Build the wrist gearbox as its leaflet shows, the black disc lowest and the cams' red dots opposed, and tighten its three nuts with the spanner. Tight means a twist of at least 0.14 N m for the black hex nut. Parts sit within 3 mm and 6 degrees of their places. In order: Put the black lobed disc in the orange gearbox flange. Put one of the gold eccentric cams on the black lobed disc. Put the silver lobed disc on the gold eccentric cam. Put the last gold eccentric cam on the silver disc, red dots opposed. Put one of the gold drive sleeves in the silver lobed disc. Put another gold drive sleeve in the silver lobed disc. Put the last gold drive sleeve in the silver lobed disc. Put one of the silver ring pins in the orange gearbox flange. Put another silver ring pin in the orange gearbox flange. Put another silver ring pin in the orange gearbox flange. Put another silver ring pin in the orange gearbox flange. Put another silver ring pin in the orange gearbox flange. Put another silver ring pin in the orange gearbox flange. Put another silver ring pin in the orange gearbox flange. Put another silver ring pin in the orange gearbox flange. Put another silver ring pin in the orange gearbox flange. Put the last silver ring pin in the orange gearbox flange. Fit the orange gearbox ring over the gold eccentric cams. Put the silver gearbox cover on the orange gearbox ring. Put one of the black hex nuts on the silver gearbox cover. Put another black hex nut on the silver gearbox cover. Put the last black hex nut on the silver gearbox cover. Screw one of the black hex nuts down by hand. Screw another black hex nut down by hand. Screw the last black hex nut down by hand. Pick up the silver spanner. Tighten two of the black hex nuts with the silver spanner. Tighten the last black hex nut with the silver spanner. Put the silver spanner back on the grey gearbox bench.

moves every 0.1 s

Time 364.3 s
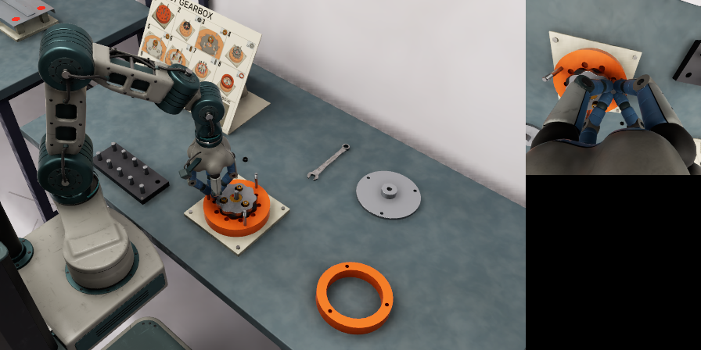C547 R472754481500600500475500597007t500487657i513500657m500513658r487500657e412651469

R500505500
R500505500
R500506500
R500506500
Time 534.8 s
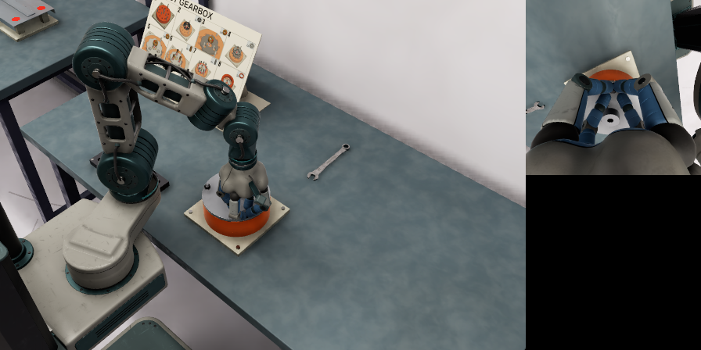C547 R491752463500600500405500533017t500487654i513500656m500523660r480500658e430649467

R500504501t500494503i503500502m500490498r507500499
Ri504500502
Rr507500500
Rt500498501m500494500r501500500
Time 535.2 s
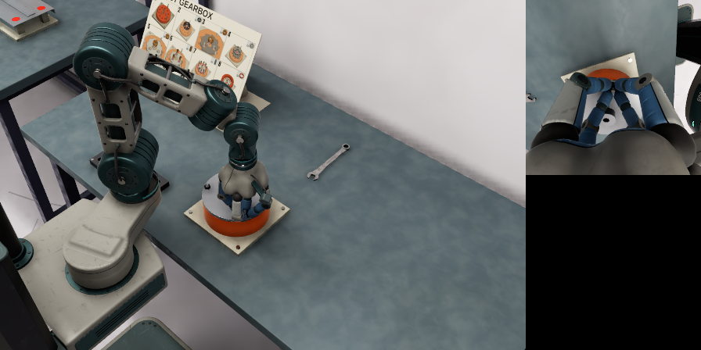C547 R491752463500600500404500527014t500482657i517500657m500514658r486500658e430649467

Ri499500500m500499499r502500499
Rt500503499i494500498m500494497r506500497
Rt500506497i490500495m500490494r511500494
Rt500508496i488500494m500488493r513500493
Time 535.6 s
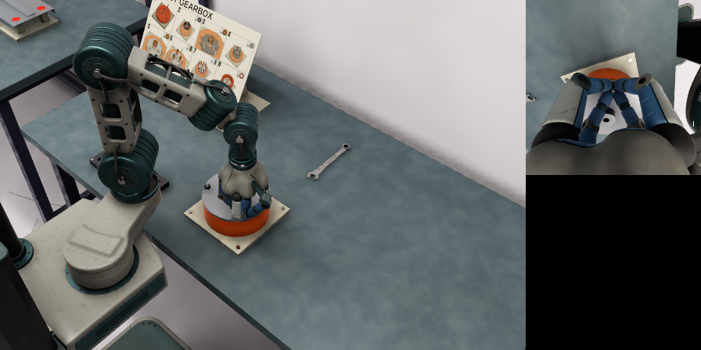C547 R491752463500600500404500527009t500485656i515500657m500512657r487500657e430650467

hold
Rt500505498m500489494
R501502498500514500500t500504498
R501502498500538500500
R501502498500556500500
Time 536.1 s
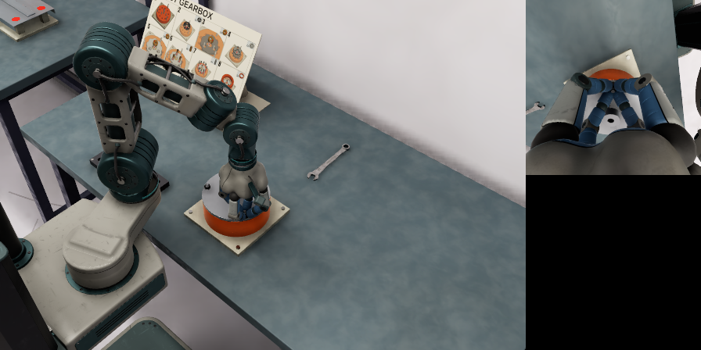C547 R491752463500600501413500548009t500485656i515500657m500512657r487500657e430649467

R501502498499562500500
R500502498499563500500
R500502498500563500500
R499502498500563501500
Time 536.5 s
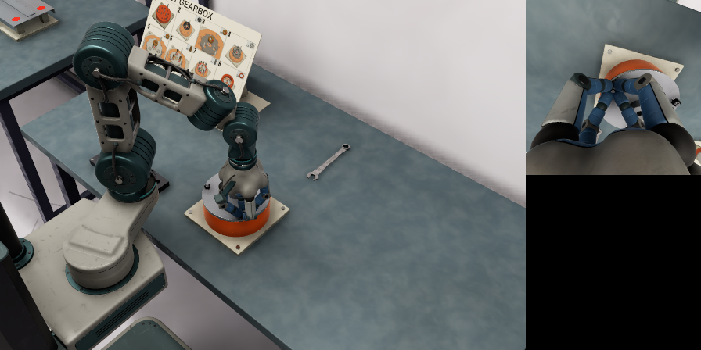C547 R492752463501600500471500596009t500485656i515500657m500512657r487500657e430650468

R499502498500563501500
R499502498500563501500
R498502499500562501500
R498502499500562501500
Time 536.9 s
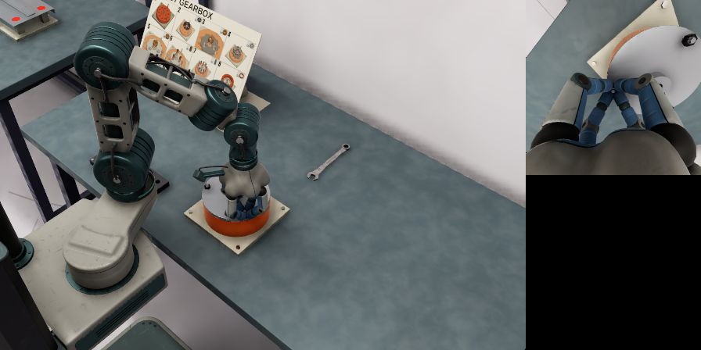C547 R492752463501600500566500575009t500485656i515500657m500512657r487500657e430650468

R498502499500563500500
R498501500500563500500
R498501500501562501500
R498501500501562501500
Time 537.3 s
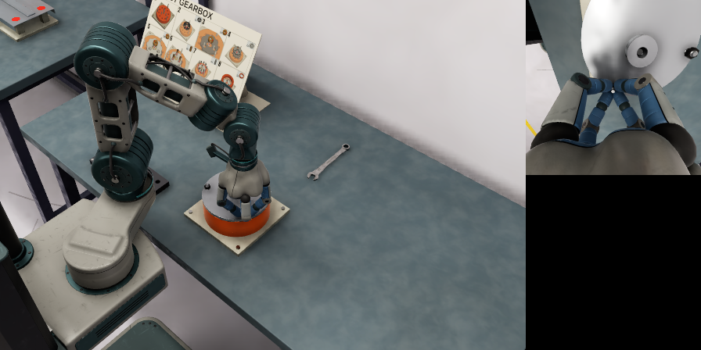C547 R492753463500600500600500496009t500485656i515500656m500512657r487500657e430650468

R498501501500562500500
R498501501500562500500
R498501502501562500500m500491495
R497502504501562501500
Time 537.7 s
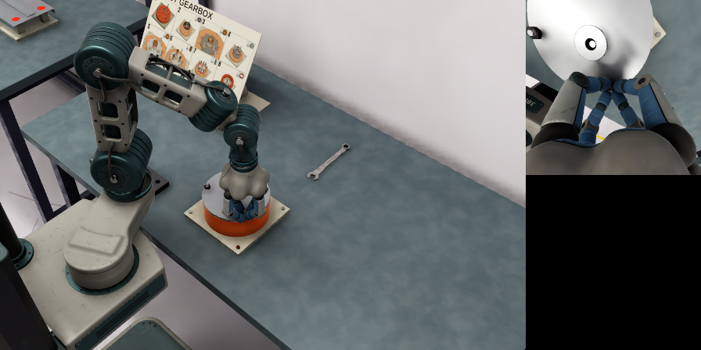C547 R492752461501600499559499419009t500480657i513500656m500507654r484500659e430650468

R497502507501562501500
R497503511501562500500
R499503504501563500500t500502499i496500498m500499500r507500496
R500504502501563500500t500499501i496501498m500497499
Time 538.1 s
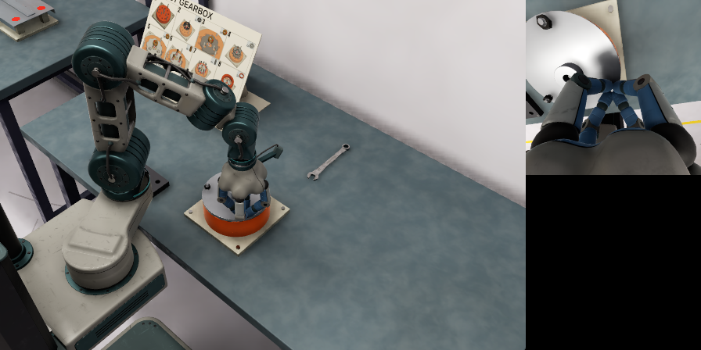C547 R491752462500600500475500403005t500485655i511500655m500508654r488500657e430650469

R501504502501563500500i496501498m500495498r507501497
R501503502500562500500i496501498m500494497r507501496
R502503502500562500500i496502498r507501497
R502503502500549500500i498501499m500497499r504501498
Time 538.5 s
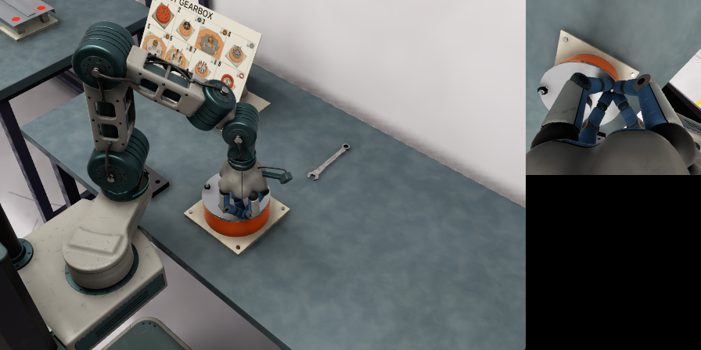C547 R491752463500600500409500459006t500483656i512500655m500508655r488500657e430650469

R502503501500525500500i499500500m500501500r499500500
R503503500500508500500t500499500i501500500m500502500
Rr499500500
R502503500
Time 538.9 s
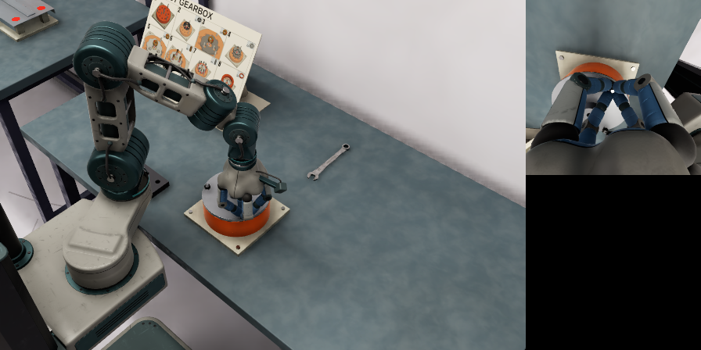C547 R491752463500600500402500480009t500483657i513500655m500511655r485500657e430650469

hold
Rt500502500m500499500
R501502500500497499500
R501500500500476499500r502500499
R501499500500453500500
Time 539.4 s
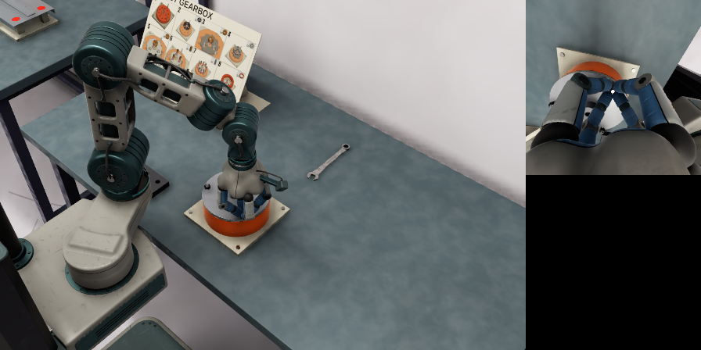C547 R491752463500600500406500466009t500484657i514500655m500511655r485500657e429650469

R501499500500442500500m500498500
R501500500500439500500r502500499
R500500500500439500500m500497499
R501501500500439500500r501500500
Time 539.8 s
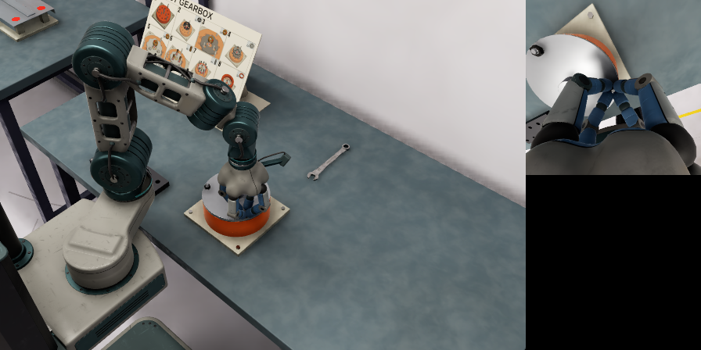C547 R491752463500600500465500406008t500484657i514500655m500511656r486500657e429650468

R501501501500439500500r500500501
R500501501500439500500m500497498r499500500e500502502
R500501500500439500500m500496498r500500499
R499500501500439500500r501500499
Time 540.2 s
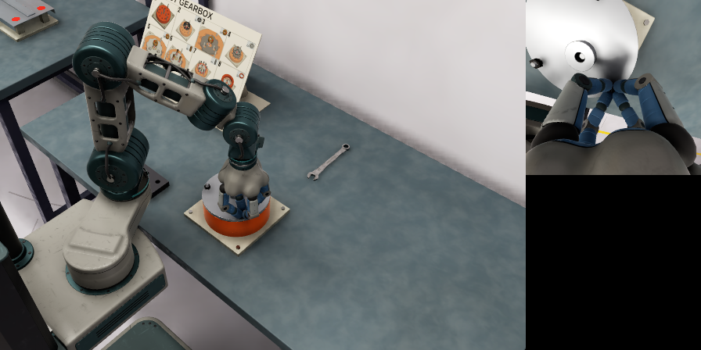C547 R491752463501600500551500414008t500484657i514500655m500511655r485500657e429650469

R500501501500439500500
R500501501500439501500m500496498
R499500500500439501500
R499501500500439500500m500496498
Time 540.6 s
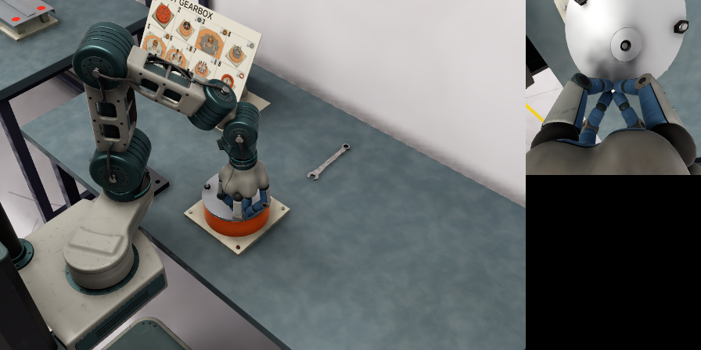C547 R492752463500600500597500475008t500484657i513500655m500511655r486500657e430650468

R499501501500439500500
R499501501500439500500m500496498
R499501500500439501500
R499500500499440500500
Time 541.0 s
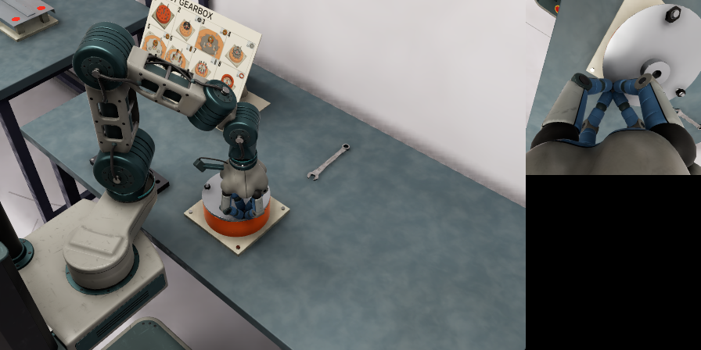C547 R492752463501600500580499560007t500484657i513500655m500511655r486500657e430650468

R499500500499440500500
R499501499500439500500m500495498
R499501499500439500500e501500502
R499500499500439500500
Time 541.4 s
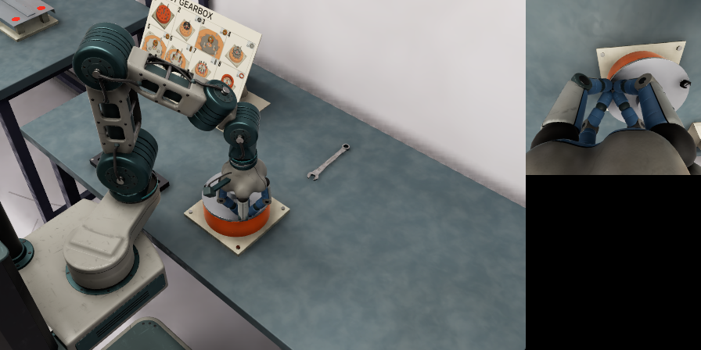C547 R492752463500600501492499600007t500484657i514500655m500511655r486500657e429650468

R499500500499439500500m500495497
R501501499499439500500
R501501499500440500500m500498498
R500501499500444499500
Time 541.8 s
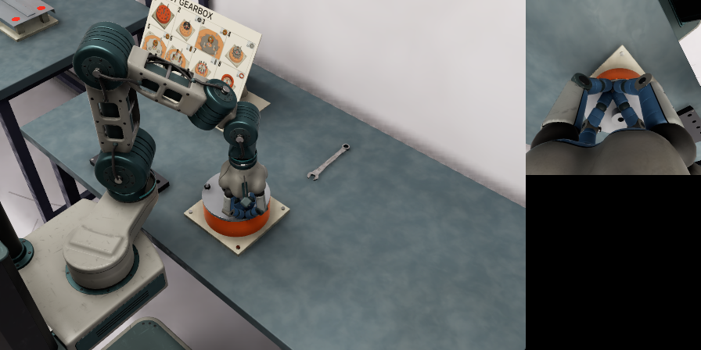C547 R491752463500600500418500557007t500484657i514500655m500510655r486500657e430650468

R501502499500464499500
R501503500500486500500t500498501i504500502m500504502r499500501
R501503500t500501499i500500501m500501500r503500498
R501503499500505500500t500504498i496500498m500498499r506500497
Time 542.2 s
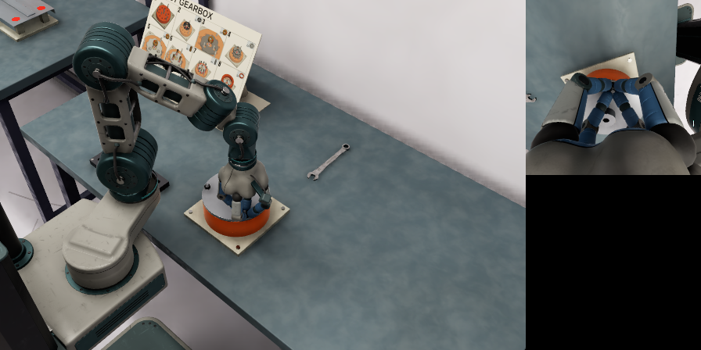C547 R491752463500600500404500527010t500483657i515500656m500512655r485500657e430650468

R500502499500526500500i494500497m500496499
R500502500500548500500m500495499
R501502500500559500500t500503499
R501502499500562500500
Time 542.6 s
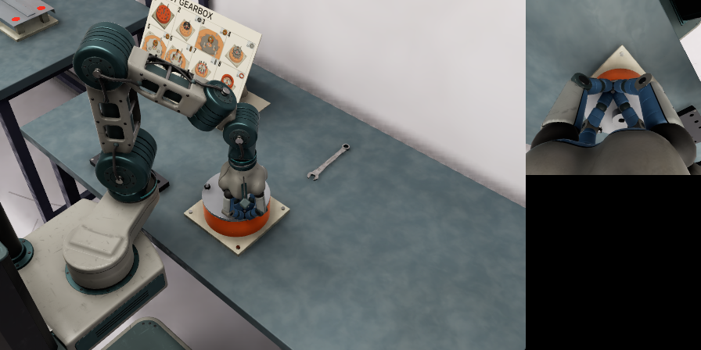C547 R491752463500600500433500574008t500485656i514500656m500512655r486500656e430650468

R500502499500563500500
R500502499500563500500
R500502499500562500500
R500502499500562501500
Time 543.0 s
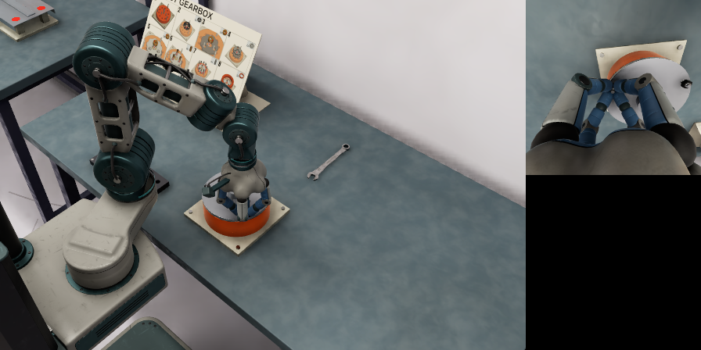C547 R491752463501600500516500599008t500485656i514500655m500512655r486500656e430650468

R500502499500563501500
R499502499500563501500
R499502499500562500500
R499502499500562500500t500502499i496501498m501495497r505501498
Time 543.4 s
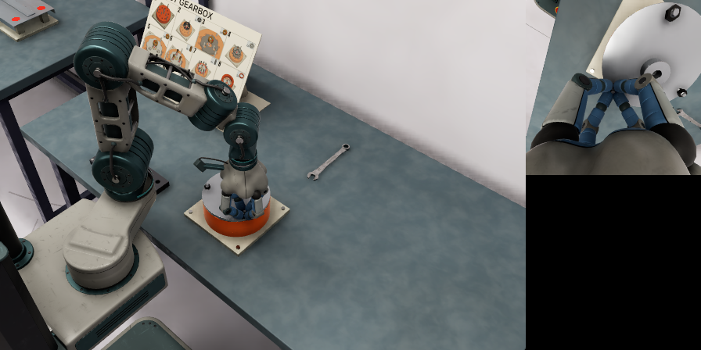C547 R492752463500600500587500549008t500485656i514500655m500512655r486500656e430650468

R499502499500562500500
R499502500500562501500
R499502500501562501500i495501498m501495498r504501498
R499502500501563500500i495501498m501495498r505501498
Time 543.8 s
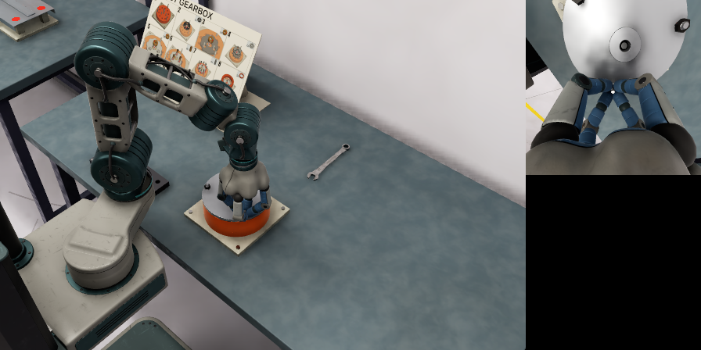C547 R492753463500600500593500463008t500485656i514500655m500511655r486500656e430650468

R498501500500563500500i495501498m501495498r505501498
R499501501500562500500i495501498m501495498r504501498
R499502501500562500500i495501497m501495497r504501498
R499502501500562500500i495501497m501495497r504501498
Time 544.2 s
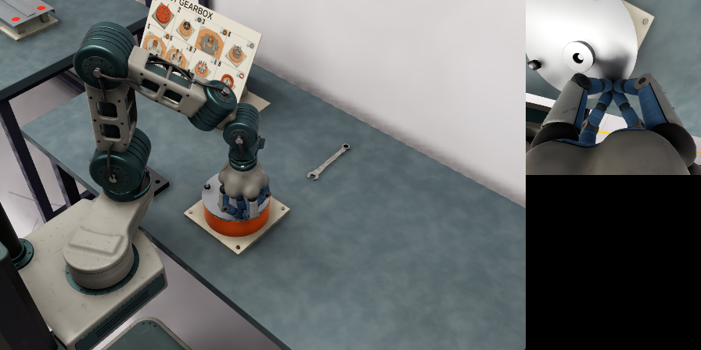C547 R491752462500600500529500404008t500485656i514500656m500511655r486500657e430650469

R499502501501562500500i495501497m501495497r504501498
R500501501501562500500i496501498m501495498r504501498
R500501501500562500500i496501498m501495498r504502498
R500502501500562500500i496501498m501495498r504502498
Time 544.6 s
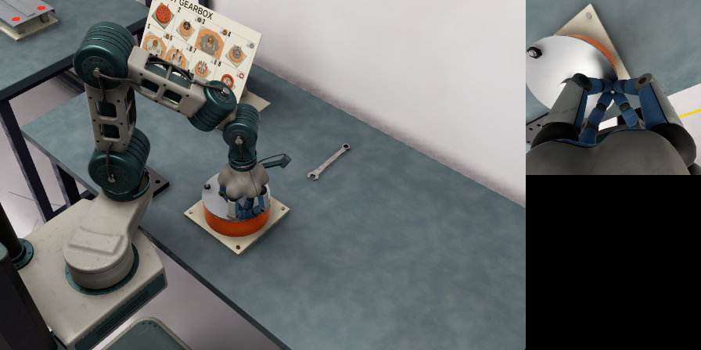C547 R491752462500600500453500412008t500485656i513500655m500511655r486500656e430650469

R500501501500562500500i496502498m501495497r505502498
R501501501500558500500t500501500i497501499m501496499r503501499
R501502501500537500500i499500500m500499500r501500500
R501501500500515500500t500499500i501500500m500501500r499500500
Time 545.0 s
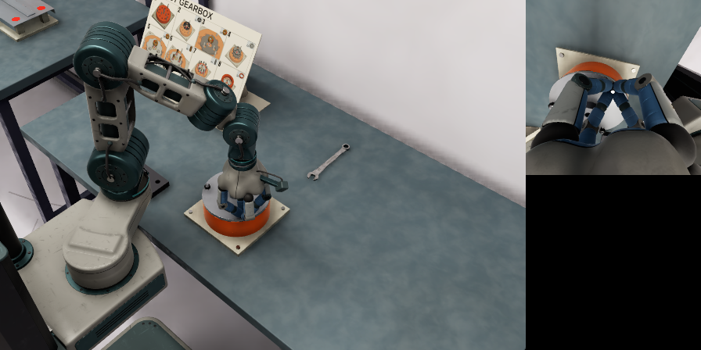C547 R491752463500600500403500477008t500484657i514500655m500511655r486500657e430650469

hold
R501502500
hold
hold
R501499500500476500500
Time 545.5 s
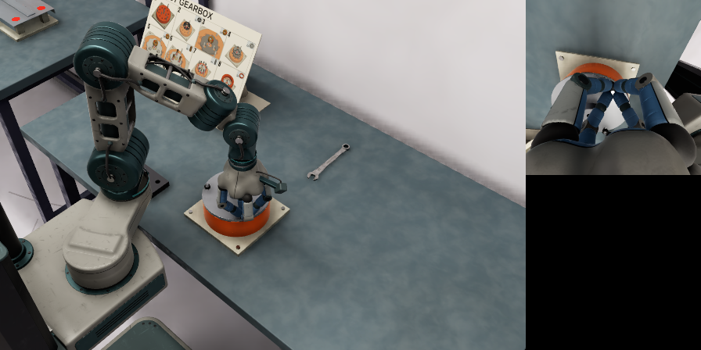C547 R491753463500600500402500480010t500484656i515500655m500512655r485500656e430650469

R501498500500451500500
R500498500500440500500
R500499501501439500500i499500500
R500500501501439500500
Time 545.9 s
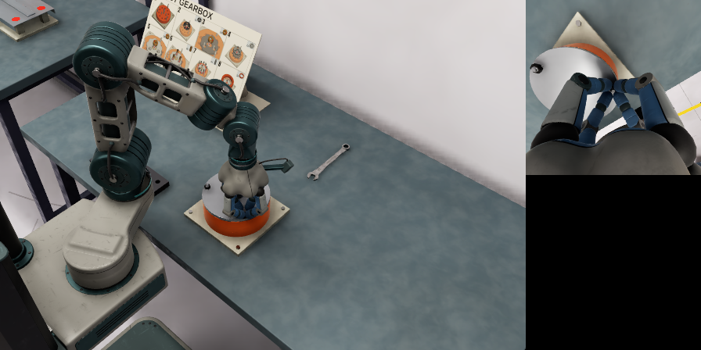C547 R491752463500600500445500416010t500484656i514500655m500512655r485500657e430650468

R500500500500439500500i500500501m500502500r498500500
R500500500500439500500
R500500500500439500500
R501500499500439500500m500501501e499502503
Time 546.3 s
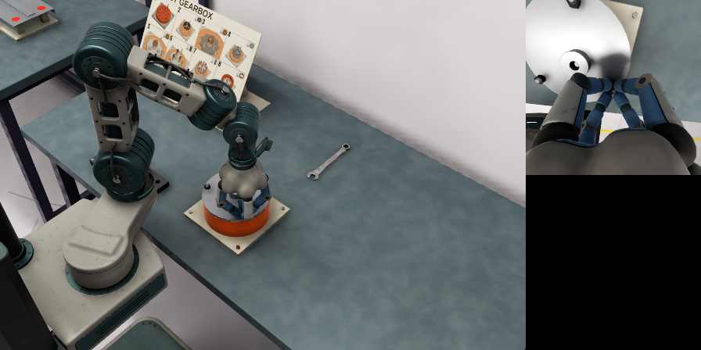C547 R491752463500600500531500405012t500484656i515500656m500514655r483500657e430650468

R500500500500439500500
R498500500500440500500t500499500i502500500m500502501
R501500499500440500500t500499501i502500501m500502501r499500501
R501501500500439500500
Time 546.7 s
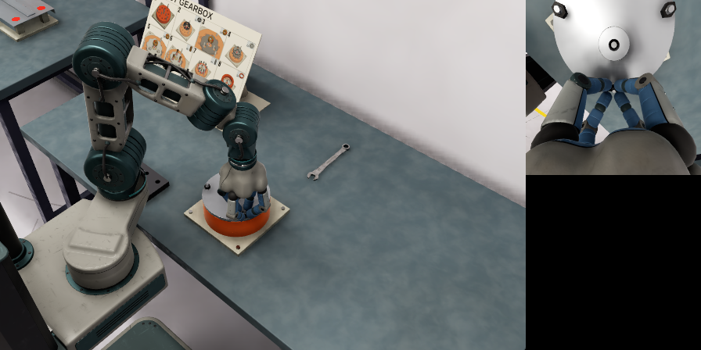C547 R491752463500600500589500454013t500483656i515500656m500515656r483500657e429650469

R500500501500439500500t500499501i502500501m500502501
R500500500500439500500
R500500499500439500500t500499500m500502501
R500500500500439500500
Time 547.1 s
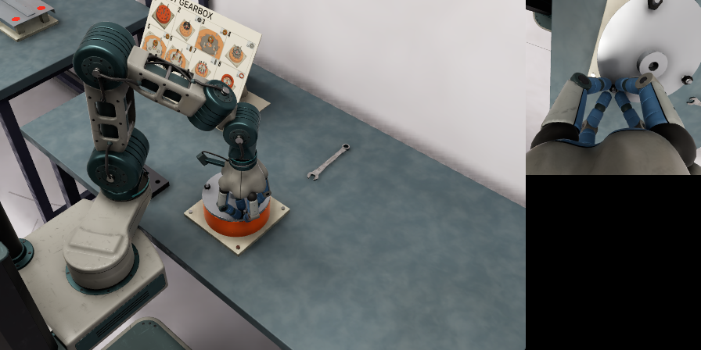C547 R491752463500600500586500551017t500482657i517500657m500517657r482500658e429650469

R500500500500439500500i501500500
R500500500500439500500
R500500500500439500500
R500500500500439499500
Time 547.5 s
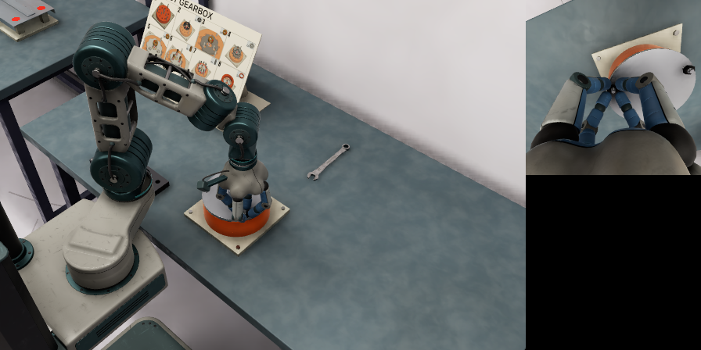C547 R491752463500600500514500599018t500482657i518500657m500518657r482500658e430650468

R500500500500440499500
R500500500499440500500
R500500500499439500500
R500500500500439500500
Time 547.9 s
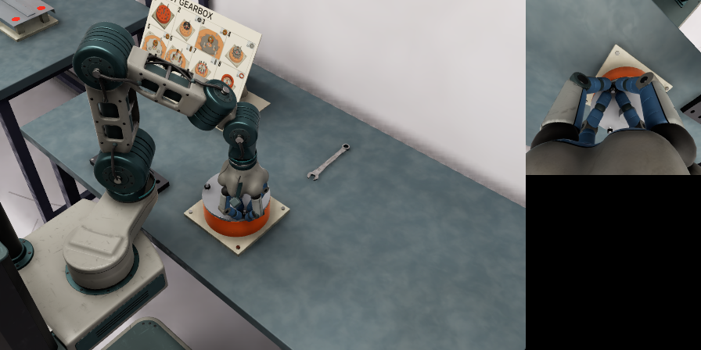C547 R491752463500600500432500573018t500481657i518500657m500518657r482500658e430650468

R500500500500443500500
R500502500500464500500
R500503500500487500500t500505500i496500500m500495500r505500500
R500502500500498500500
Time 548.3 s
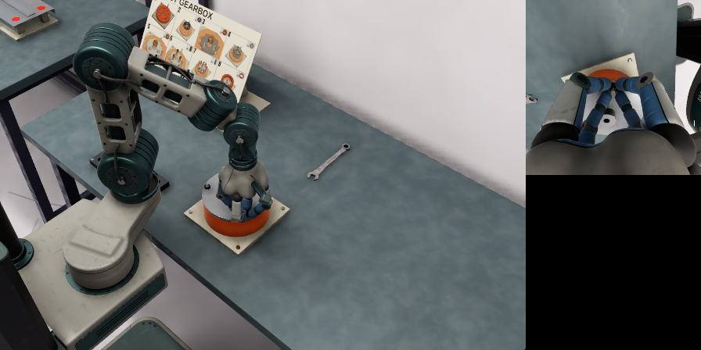C547 R491752463500600500404500527016t500482657i518500657m500517657r483500657e430650467

Rt500505500i496500500r505500500
Rt500499500i496500500m500500501r505500500
Rt500499500i495500500m500501500r500500499
Rt500504498i496500498m500495498r504500498
Rt500507497i492500495m500490495r509500495
Rt500510496i489500493m500486493r514500493
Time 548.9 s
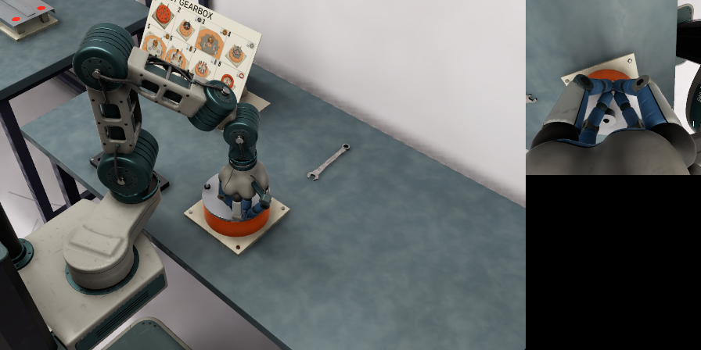C547 R491752463500600500404500527010t500486657i513500658m500514658r486500658e430650467

R500502500500505500500t500505498i494500496m500492496r509500496
R500502500500525500500r508500496
R500502500500548500500i495500498
R500502500500559500500
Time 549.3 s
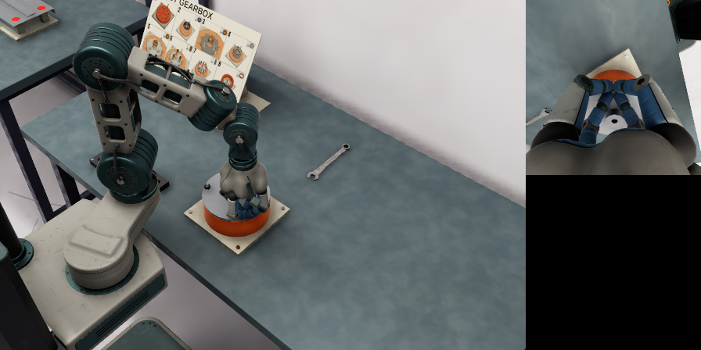C547 R491752463500600500413500549008t500486657i513500656m500514657r487500657e430650468

R500502500500562500500
R500502500500563500500
R500502500500563501500
R500502500500562501500
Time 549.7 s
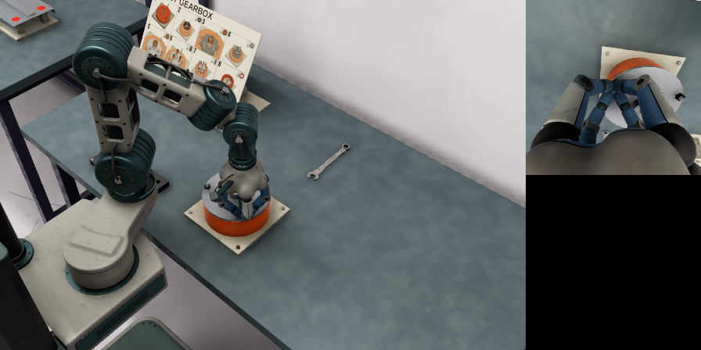C547 R491752463500600500494500600008t500486657i513500657m500514657r487500657e430650468

R500502500500562500500
R499502500500562500500
R499502500501562500500
R500502500501562500500
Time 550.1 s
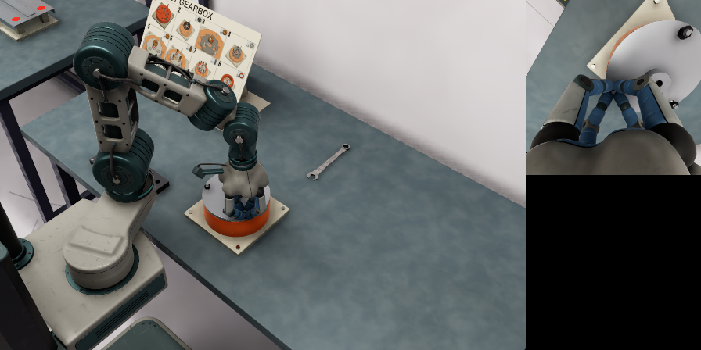C547 R491752463500600500566500575008t500487657i513500657m500514657r487500657e430650468

R500502500500562500500
R500502500500562501500
R500502500500563500500
R500502500500563500500
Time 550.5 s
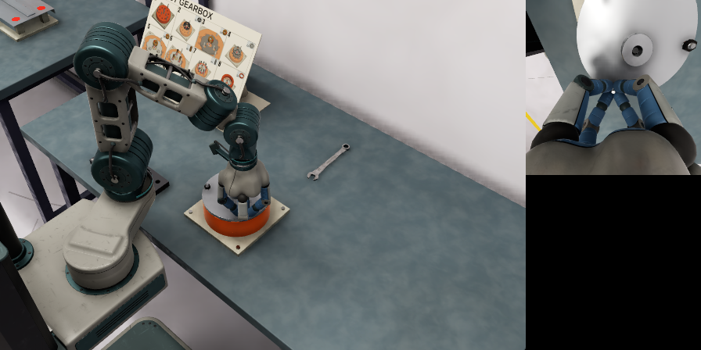C547 R491752463500600500599500485008t500487657i513500657m500513657r487500657e430650468

R500502500500562500500
R500502500501562500500
R500502500500562500500
R500502500500562500500
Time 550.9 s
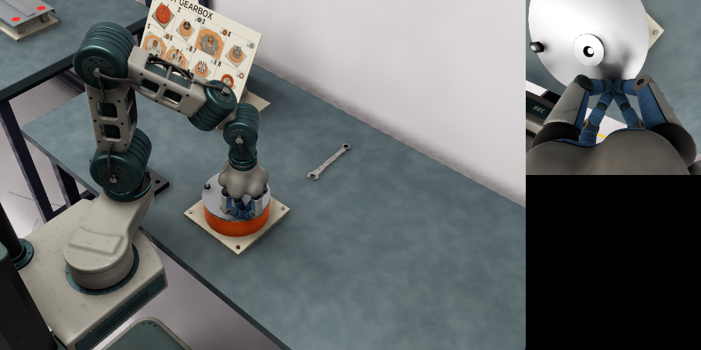C547 R491752463500600500550500413008t500487657i513500657m500513657r487500657e430650468

R500502500500562500500
R500502500500563500500
R500502500500563500500
R500502500500562500500
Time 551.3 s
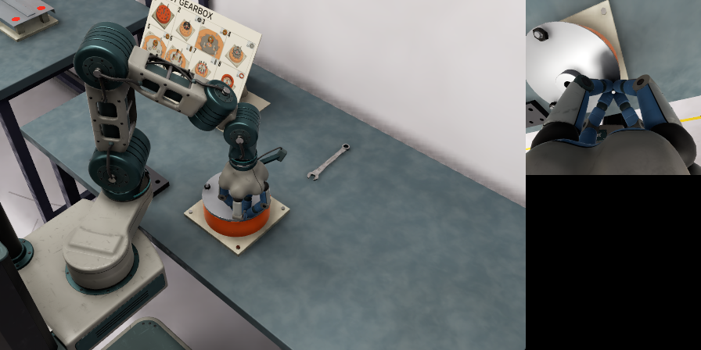C547 R491752463500600500464500407008t500487657i513500657m500513657r487500657e430650469

R500502500500562500500t500505497i496501498m501492496r506501497
R500502500500562500500
R500502500500558500500t500504498i497500498m501494497r505500498
R500502500500538500500t500501500i499500499m500498499r502500499
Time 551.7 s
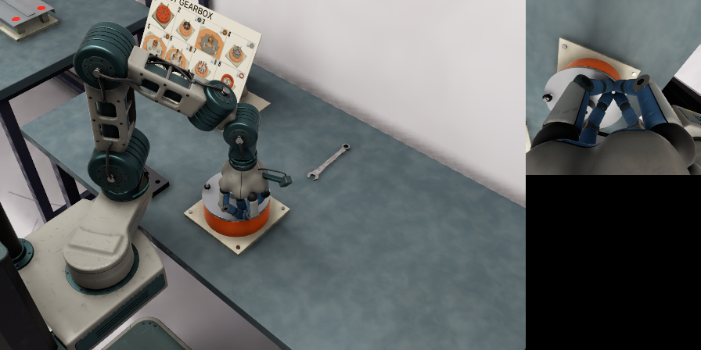C547 R491752463500600500405500468007t500487656i513500657m500513657r488500657e430650469

Rt500498501i501500500m500501500r499500500
Rt500496500i503500500m500504500r497500500
Rt500496500i504500500r496500500
R500502500500501500500i503500500r497500500
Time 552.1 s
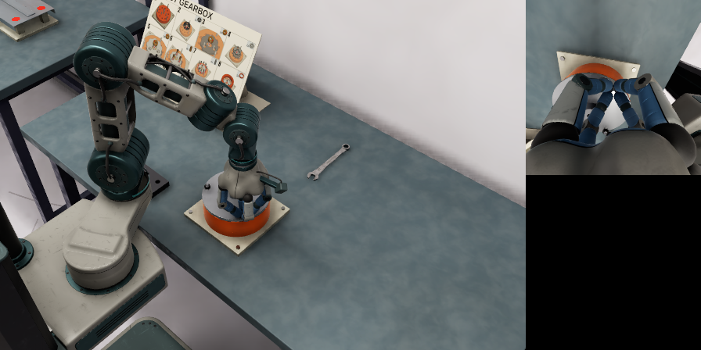C547 R491753463500600500402500480012t500484657i515500656m500515656r486500657e430650469

Ri501500500
Rt500498501m500503501
Rr498500500
Rt500497501m500503501
Rm500503501r498500500
Rm500504501
R500500500500487500500r500500501
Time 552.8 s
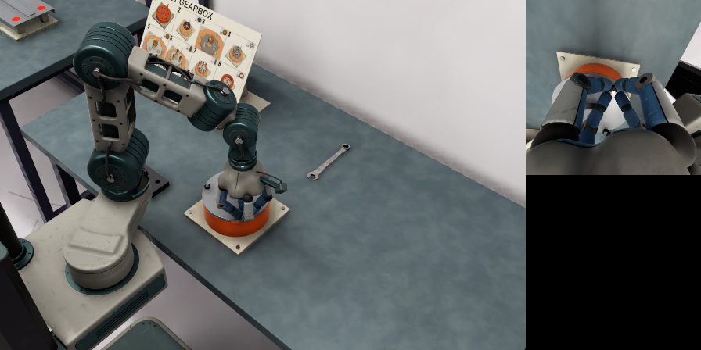C547 R491753463500600500402500480015t500483657i517500656m500517656r483500656e430650469

R500498500500464500500r501500500
R500498500500446500500t500498501m500502501r501500500
R500499500500440500500t500500501i501500500m500499500r499500500
R500500500500439500500t500501500i501500501
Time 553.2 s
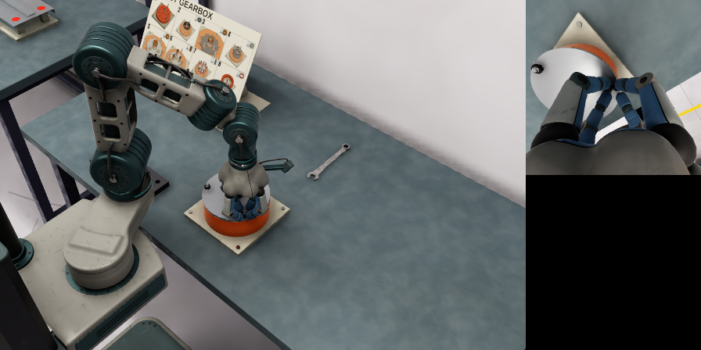C547 R491752463500600500445500416020t500481658i517500656m500519657r483500657e430650468

R500500500500439500500i502500501
R500500500500439500500
R500500500500439500500
R500500499500440500500
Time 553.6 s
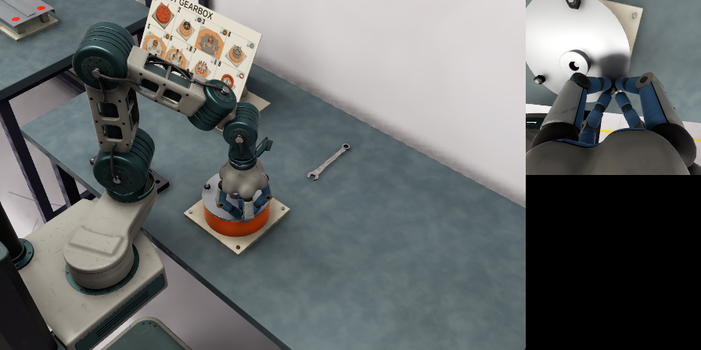C547 R491752463500600500531500405018t500482658i518500657m500519657r482500657e430650468

R500500500500439500500e499501503
R500500500500439500500
R499500500500439500500
R501500499500439500500
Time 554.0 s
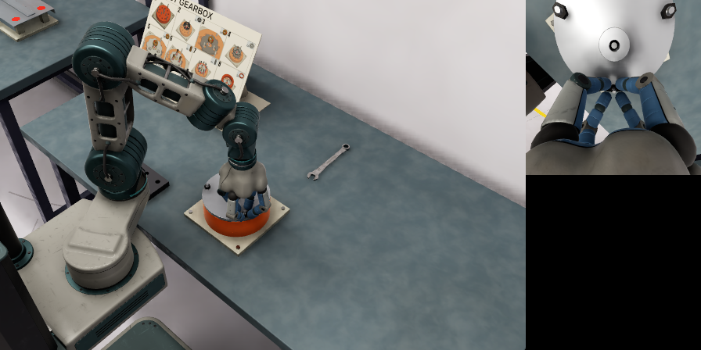C547 R491752463500600500594500465018t500482658i518500657m500519657r482500657e429650469

R501500500500439500500
R499500501500439500500
R500500500500440500500
R501500499500440500500
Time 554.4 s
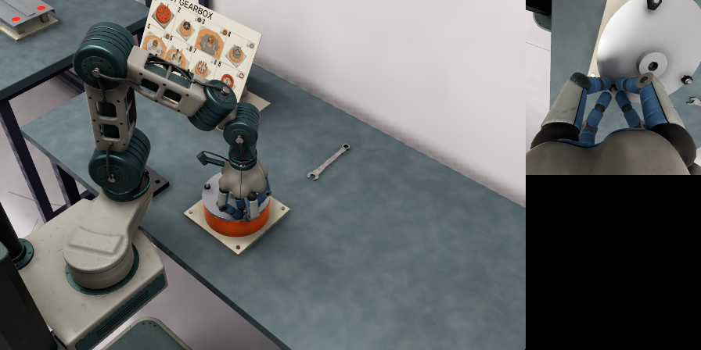C547 R491752463500600501586500550018t500482658i518500657m500519657r482500657e430650469

R500500500500439500500
R499500501500439499500
R500500500500439499500
R500500500499439500500
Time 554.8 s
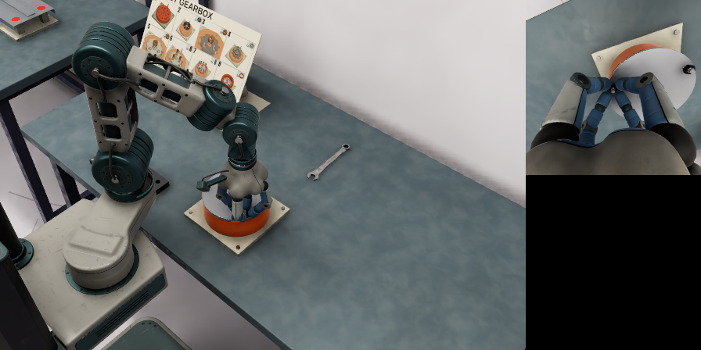C547 R491752463500600501515499599018t500482658i518500657m500519657r482500657e429650468

R500500500499439500500
R500500500500439500500
R500500500500439500500
R500500500500440500500
